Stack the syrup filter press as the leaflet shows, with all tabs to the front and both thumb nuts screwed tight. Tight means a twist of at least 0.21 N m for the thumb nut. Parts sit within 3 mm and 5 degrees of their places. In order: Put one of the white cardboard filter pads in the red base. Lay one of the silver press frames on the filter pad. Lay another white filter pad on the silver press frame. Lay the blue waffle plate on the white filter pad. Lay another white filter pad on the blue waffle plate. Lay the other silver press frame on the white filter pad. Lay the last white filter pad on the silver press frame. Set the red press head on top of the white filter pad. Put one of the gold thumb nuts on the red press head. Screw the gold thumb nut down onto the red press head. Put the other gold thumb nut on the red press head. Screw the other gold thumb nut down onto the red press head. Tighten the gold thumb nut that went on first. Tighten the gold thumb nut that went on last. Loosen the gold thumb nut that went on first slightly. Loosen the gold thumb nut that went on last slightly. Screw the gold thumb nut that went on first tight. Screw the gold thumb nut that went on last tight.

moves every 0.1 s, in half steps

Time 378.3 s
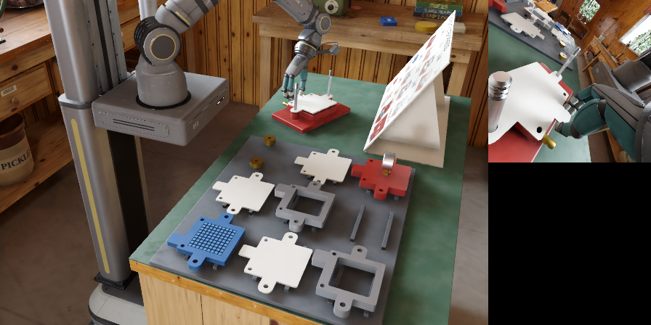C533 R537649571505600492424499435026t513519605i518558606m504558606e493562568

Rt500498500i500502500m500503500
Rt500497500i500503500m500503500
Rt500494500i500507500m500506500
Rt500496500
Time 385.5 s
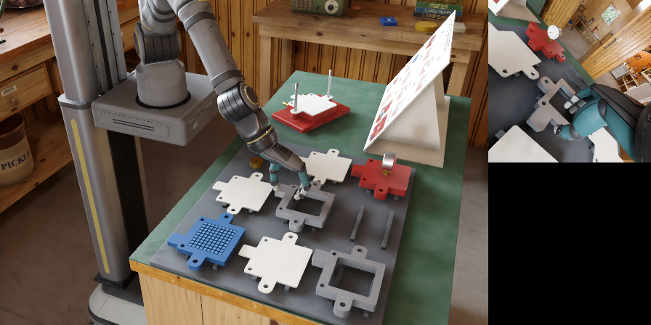C533 R523647451498600500592501460034t513516605i518563606m504563606e462551507

R501520503
R502522501
R504522502
R502518501
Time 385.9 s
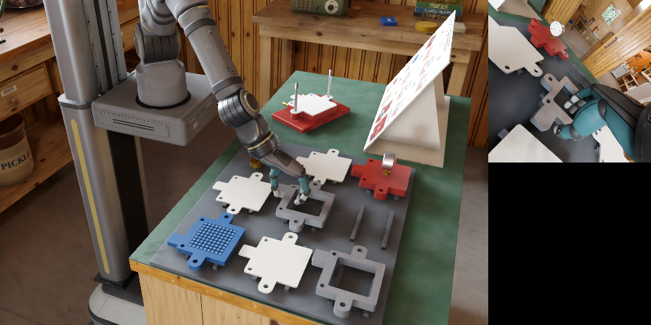C533 R523651452498600500592501460034t513516605i518563606m504563606e462553505

R502512501
hold
R502504501
hold
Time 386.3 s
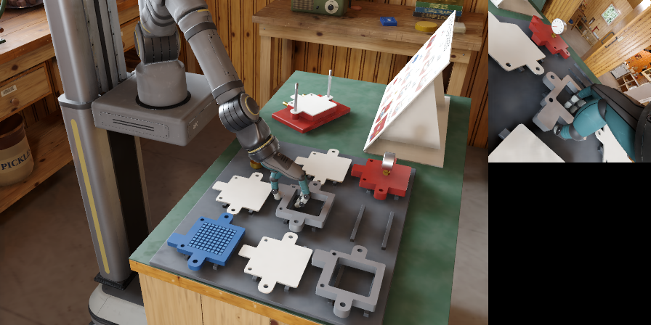C533 R523652452498600499592501460034t513516605i518563606m504563606e462554504

R500500500
hold
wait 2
R500498500t500503500i500495500m500496500
R500496500t500505500i500492500m500494500
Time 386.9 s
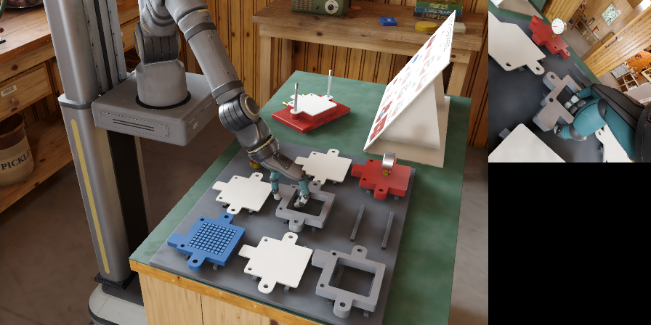C533 R523652452499600499592501460033t513516605i518562606m504562606e462554504

hold
Rt500505500i500492500m500494500
Rt500505500i500492500m500494500
Rt500505500i500492500m500494500
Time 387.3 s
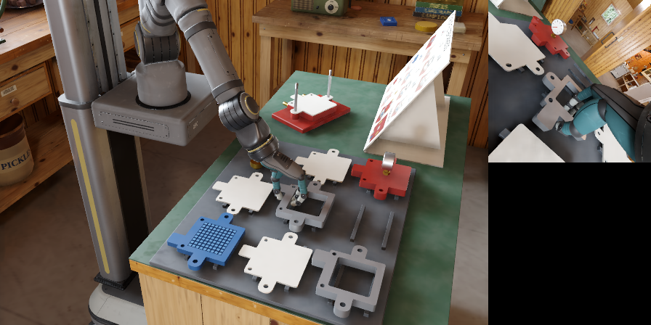C533 R523652452499600499592501460018t513522605i518552606m504554606e462553504

Rt500505499i500492499m500494499
Rt500505500i500497499m500494500
Rt500501500m500494500
Rt501513496i499488496m500497498
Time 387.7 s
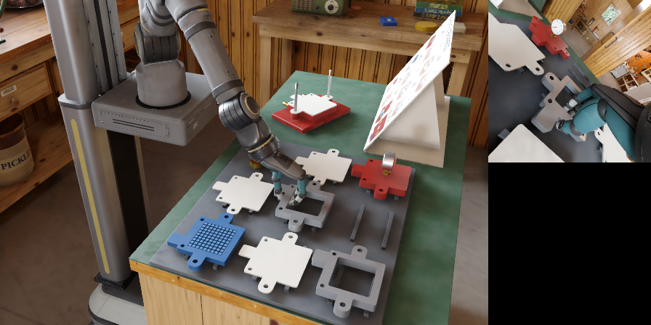C533 R523652452499600499592501460014t513523605i518550606m504549607e462553505

Rt502525490i498480492m500493495
Rt504534483i498475488m500490493
hold
R500498500i496475488
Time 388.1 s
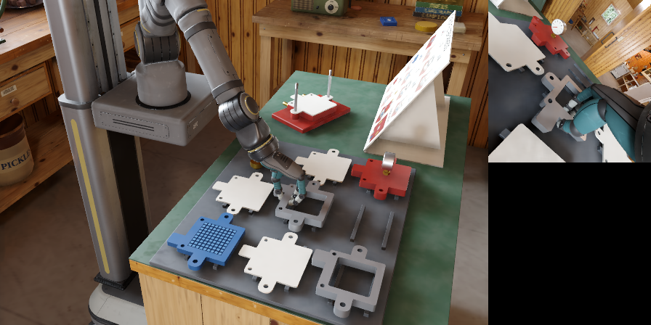C533 R523652452499600500592501460011t513525604i518548606m503549605e462553504

R500494500t504533484m501490495
R500492500i498475487
R500490500
R500488500
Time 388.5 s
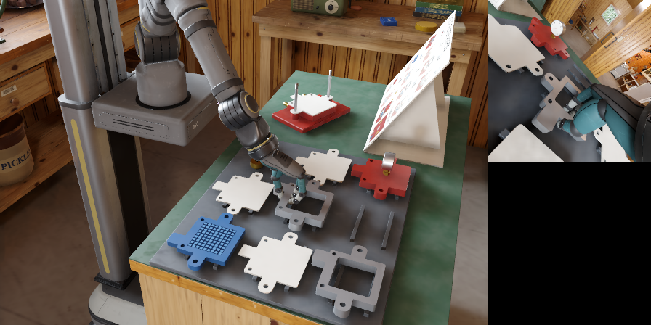C533 R523651452499600500592501460011t513525604i518548606m504549605e462553505

R500488500
R500490500
hold
hold
R500496500
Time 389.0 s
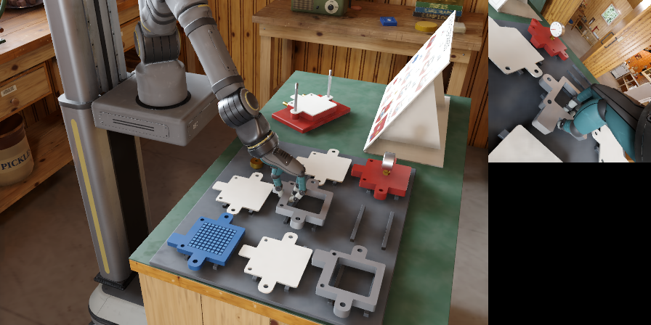C533 R523650452498600500592501460011t512525604i518548606m504549605e462552506

hold
hold
R500496500
hold
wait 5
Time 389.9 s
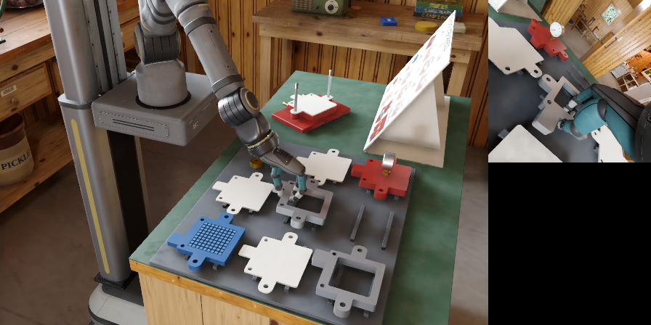C533 R523649452498600500592501460011t512525604i518548606m504550605e462552506

R500494500500502496500
R500490500499502493500t507533484m500489495
R497486501499500488500
R497484501499500487500
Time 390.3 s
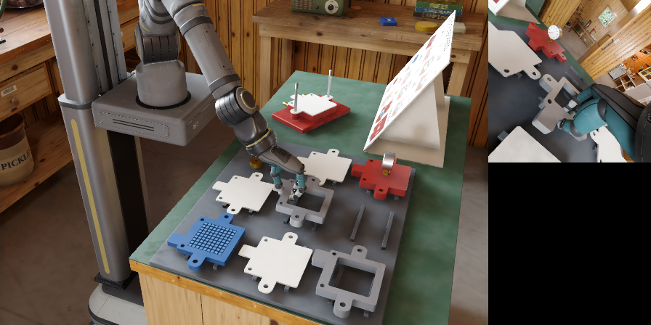C533 R523648452501600499591498459011t512525604i518548606m503550605e460552506

R498484499501500487500
R498488499500500489500
hold
R500494500500500496500
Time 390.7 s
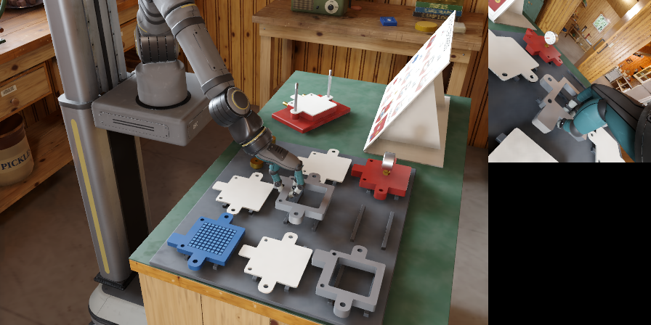C533 R523647452508600499591493459011t513525604i518548606m503549605e455552505

hold
hold
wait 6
R503490503
R504480506
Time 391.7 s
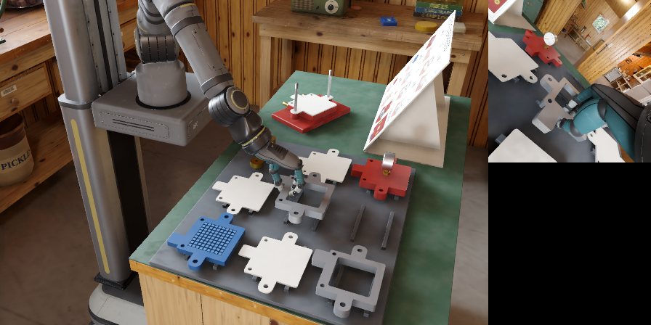C533 R523646452508600499591492459011t513525604i518548606m503549605e455551505

R506466511
R507452514498502499500
R509438519498504499500
R510426526
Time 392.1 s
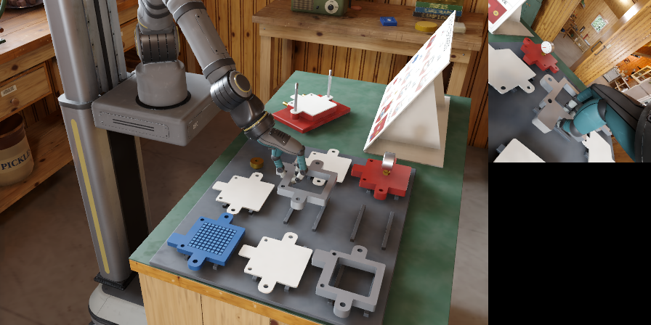C533 R524638455509600498590492458011t513525604i518548606m503549605e456547510

R515422546499506497500
R517424566499508497500
R521436588498512499500
R523450602498514499500
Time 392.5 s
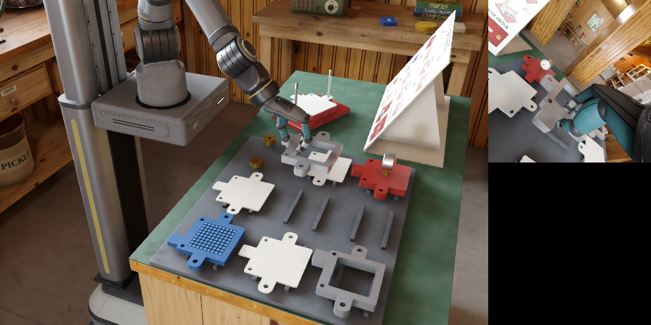C533 R527626466509600497588491454011t513525604i518548606m503549605e455540523

R526468610500514500500
R526478610500514500500
R524486600500512500500
R522490588500510500500t504532484i498474486m501489494
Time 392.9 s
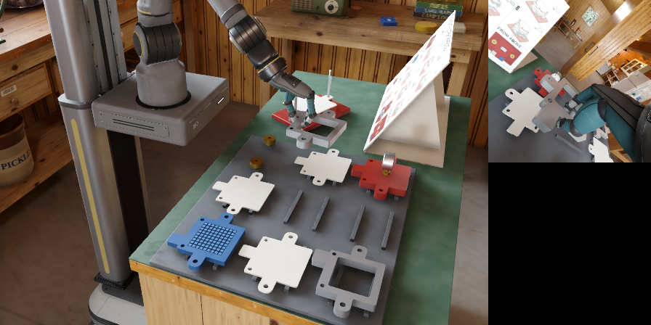C533 R531622483509600496584490447011t513525604i518548606m503549605e453536538

R520494579501510498500
R520492574503510499500
R518490573501510498500
R519488572500510500500
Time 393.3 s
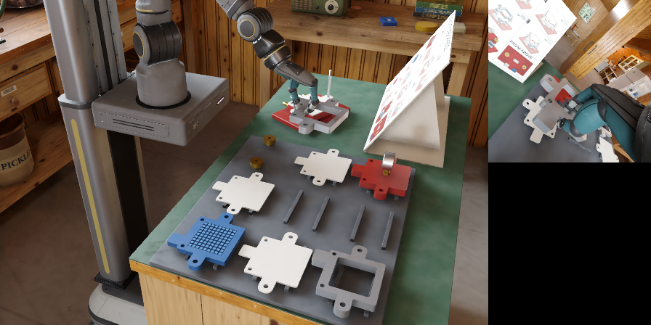C533 R535621498509600496581490442010t513525604i518548606m503549605e451535544

R516490577500510500500
R520490589500512500500e489500539
R519490602500514500500
R517490615501514498500
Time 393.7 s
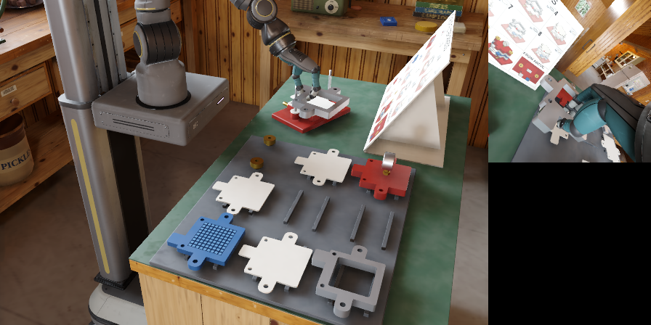C533 R538620514508600495577491437010t513525604i518548606m503549605e449535551

R514492618501514498500
R511494619501514498500
R511496619500514500500
R511502620500514500500
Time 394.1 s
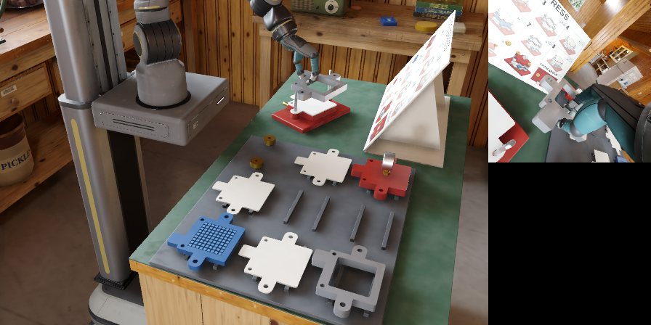C533 R540619534508600494571490431010t513525604i518548606m503549605e447535557

R508508621502514501500
R506506616502512501500e563502407
R506502605501512498500
R508500591501510498500
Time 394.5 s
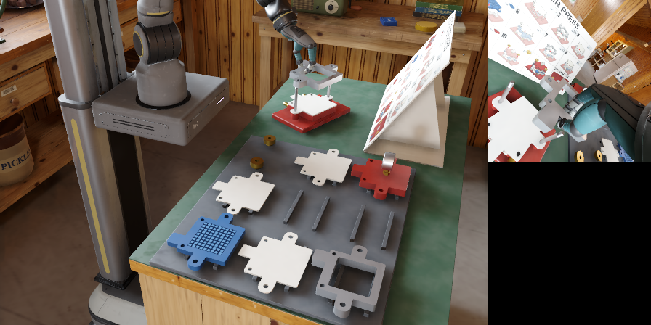C533 R541620554507600494566491426010t513525604i518548606m503549605e456536545

R506504577501508498500
R501504562500506500500
R498502549500506500500
R499498537
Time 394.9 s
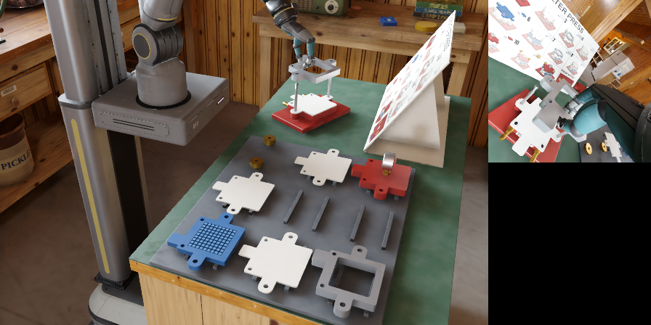C533 R542621565507600494563491423010t513525604i518548606m503549605e467539539

R500498524
R500498511500502500500
hold
R500498500
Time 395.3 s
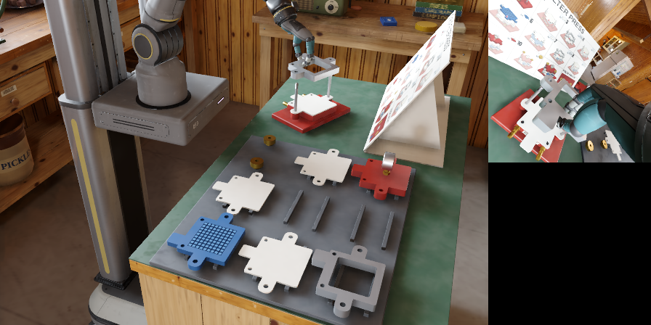C533 R542621567507600494562491422010t513525604i518548606m503549605e470540539

hold
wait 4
R499496497
R500496496
hold
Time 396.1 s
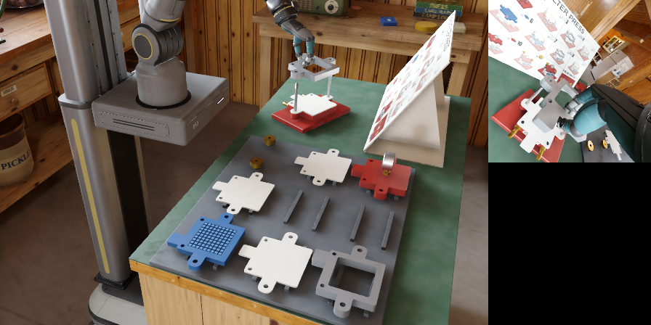C533 R542621567507600494562491422010t513525604i518548606m503549605e470540539

hold
hold
R501504498497500497500
R502512496493498495500
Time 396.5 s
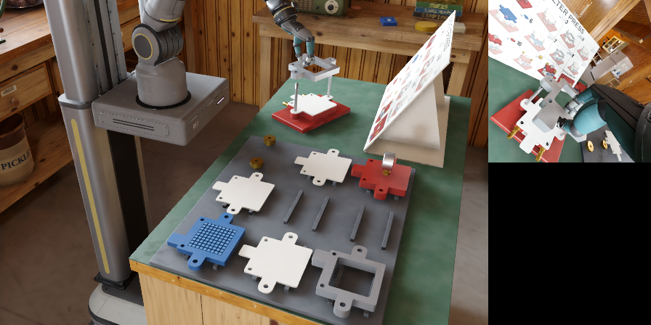C533 R542621567508599493562490422010t513525604i518548606m503549605e470540539

R502518496492498494500
R502516495492498494500t504532485
R502510496
R501504498
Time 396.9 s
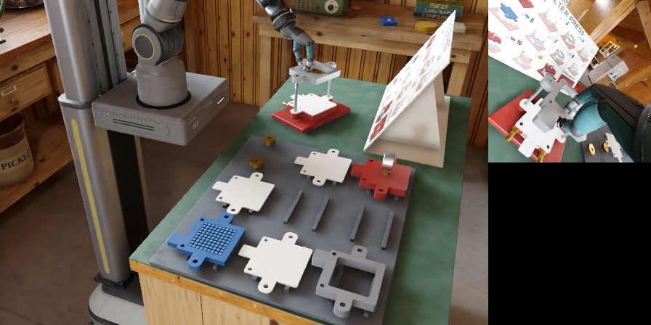C533 R542624567510599489562485423010t513525604i517548606m503549605e473542540

hold
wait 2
R501500498
R500504500
R500506500
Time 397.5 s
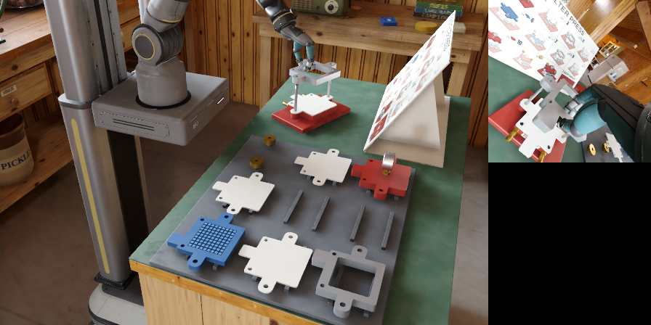C533 R542625567510599489562485423010t513525604i517548606m503549605e474542540

R500506500
R501506498
R501506498
hold
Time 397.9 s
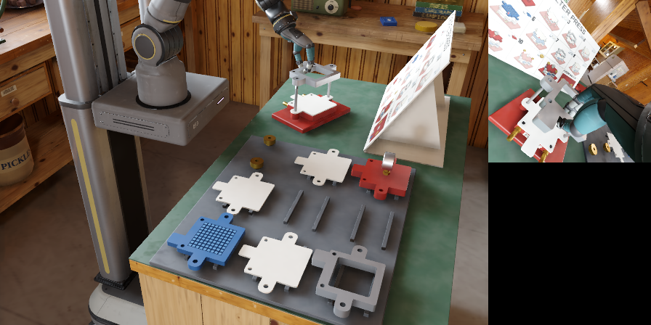C533 R543626567511599489562485423010t513525604i517548606m503549605e475543539

R498500499
hold
hold
hold
R499504497
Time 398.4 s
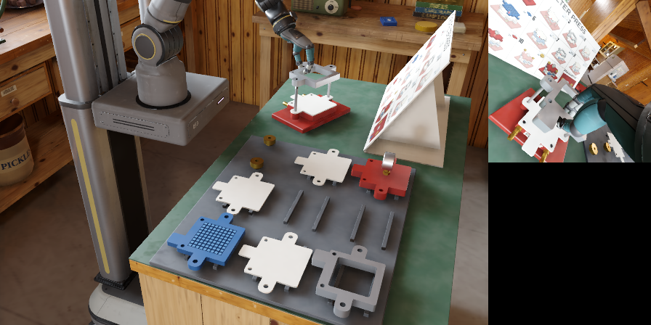C533 R542627567510599489562485423010t513525604i518548606m503549605e475543540

R499510497
R501520498
R500524500
R502528501
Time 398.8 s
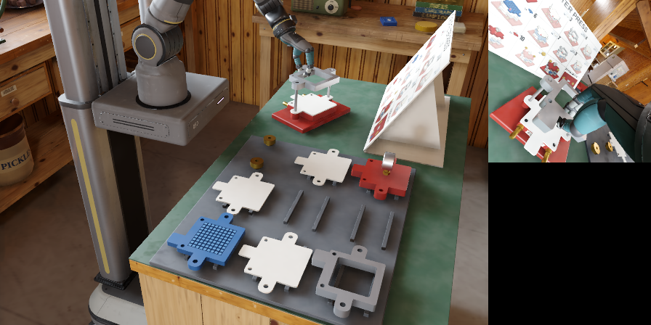C533 R542629567510599489562485423010t513525604i517548606m503549605e478544539

R501530498
R502532496
R501532498e525518493
R501532498
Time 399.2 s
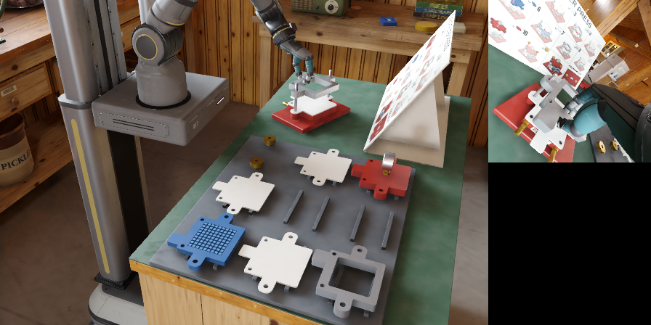C533 R543635567510599489562485423010t513525604i517548606m503549605e482547539

R502532496502500501500
R500534496
R500534496
R498532495
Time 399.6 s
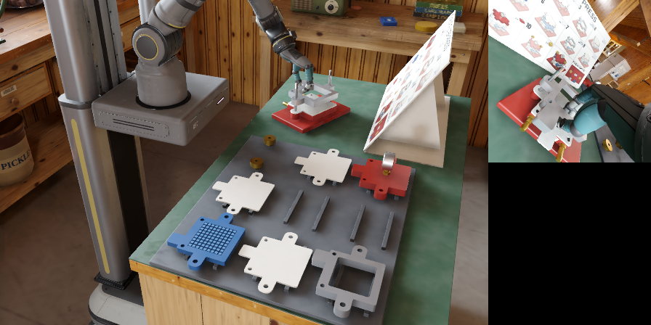C533 R543641567510599490562486423011t513525604i517548606m503549605e486550539

R497528497
R499520497
R500514500
R500506500t503532485
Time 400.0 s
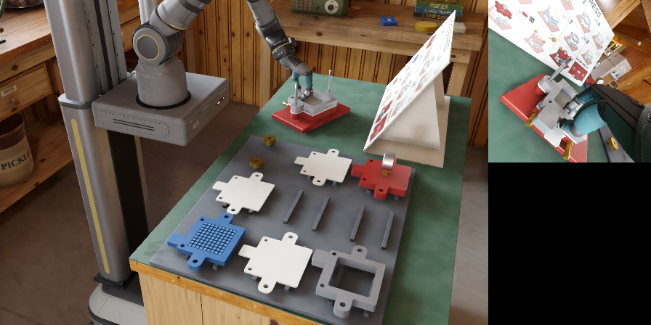C533 R542646567510599490562486423011t513525604i517548606m503549605e488552539

R498502499
Rt504530485i498476488m501490495
R499502497
hold
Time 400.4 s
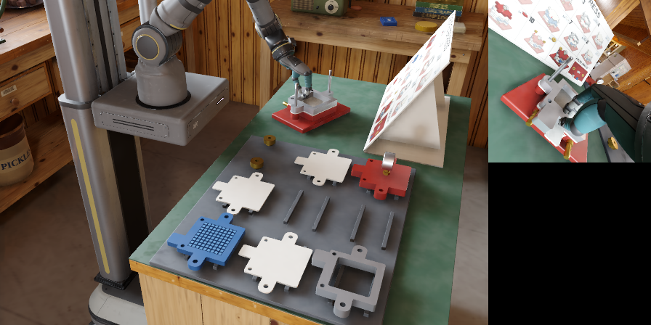C533 R542646567510599490562486423004t513529603i518546606m505548605e488552539

hold
R501506498m499489495
Rt502520492i498485493m499495497
Rt500500499i499503498m499507500
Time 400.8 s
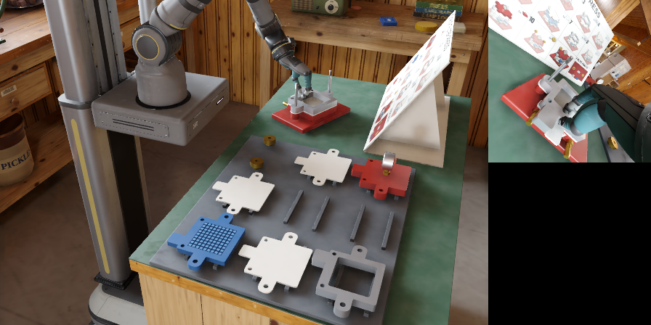C533 R542646567510599490562486423005t513530603i518546606m504548605e488552539

Rt500485501i500517499m500516500
Rt500484501i501519499m500516500
R502502496t500486501i501515499
Ri500507500
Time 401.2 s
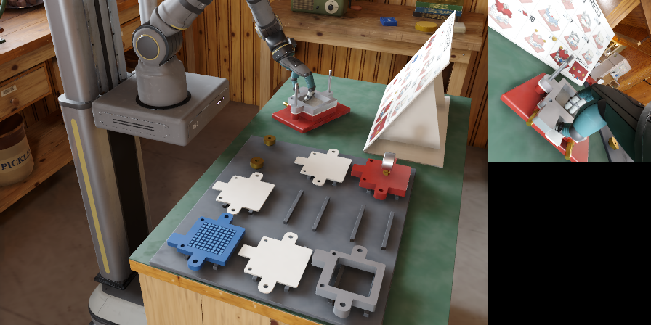C533 R542646567510599490562486423032t513519604i518564605m504564605e489553539

Rt500493501
Rt500493501
Rt500493501
Rt499492501
hold
Rt499492501
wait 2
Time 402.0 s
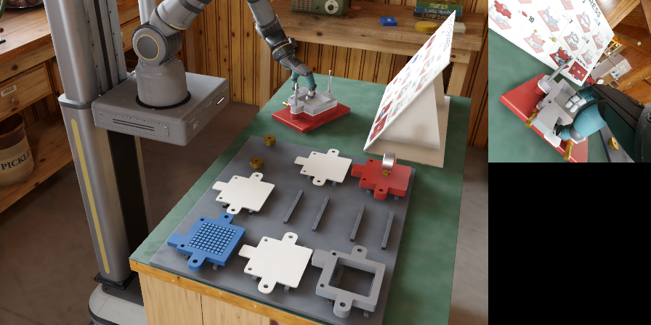C533 R542646567510599490562486423038t513515605i517566606m504565605e488552539

R500490500502500501500t499492500
R500474500503502503500
R501452498506502507500
R500434496508502508500t500502500
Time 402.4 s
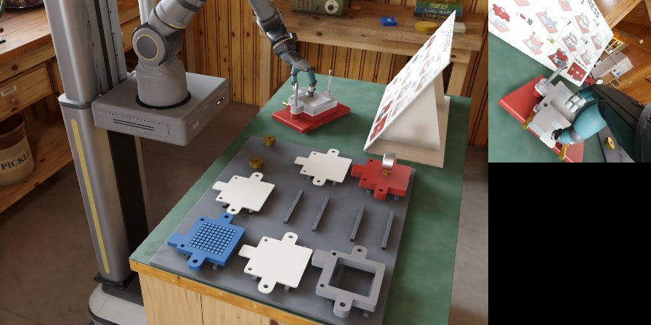C533 R542641567508599492562489422045t512508605i517566606m504565605e486550538

R500422496509502510500t501505500e448464484
R500416496509504510500
R500414489510506511500t501504500
R497418477510510511500
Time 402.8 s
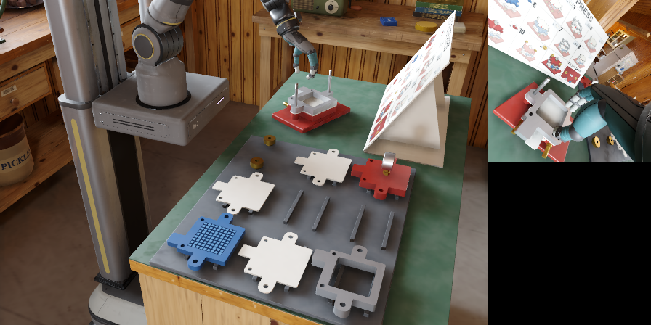C533 R542627566502600498560497420040t513513605i517566606m504565605e476544536

R494438445508518508500
R489464410504524506500e442478492
R487484385501530503500
R487492376499532502500
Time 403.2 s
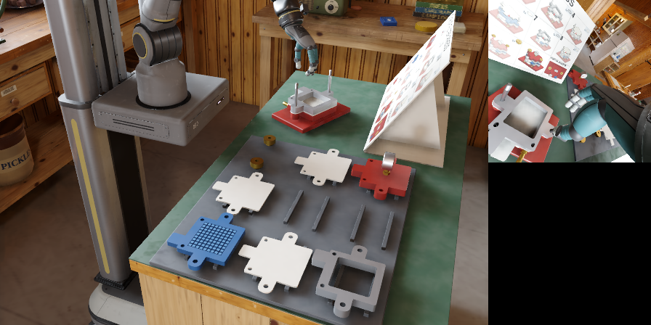C533 R540621551498600501549501413039t513513605i517566606m504565605e466539536

R486496374500532500500e461488498
R486500374500532500500
R486502374500532500500
R487504376498532499500
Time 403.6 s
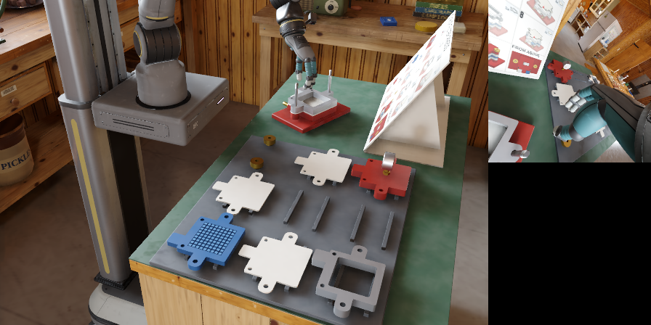C533 R538621530499600501531502405039t513513605i517566606m504565605e460538535

R483504375498530499500
R477506374500530500500
R475506373499528502500e492504473
R473506377499526502500
